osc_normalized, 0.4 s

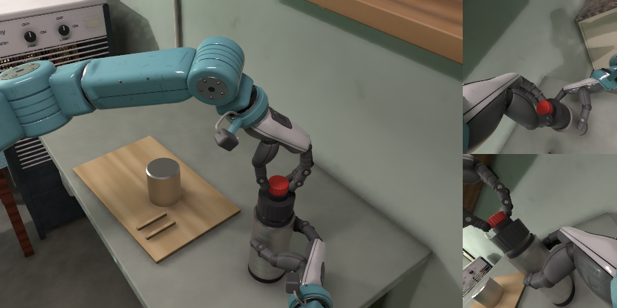R 621 47 105, 1 98 -17, 100 -1 1, 64, tips 15 8 124, 21 88 126, 4 88 125. L 623 50 223, 0 1 -100, -86 50 0, 26, tips 15 -23 124, 22 -65 125, 4 -65 125. Camera 217 -274 673, 54 58 -61, 75 -65 4

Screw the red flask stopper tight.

[0.000, 0.000, 0.000, 0.000, 0.000, 0.000, -0.04, 0.000, 0.000, 0.000, 0.000, 0.000, 0.000, 0.000, 0.000, 0.000, -0.001, -0.004, -0.004, 0.000, 0.002, -0.284, 0.76, 0.000, 0.000, 0.000, 0.000, 0.000, 0.000, 0.000, 0.000, 0.000]
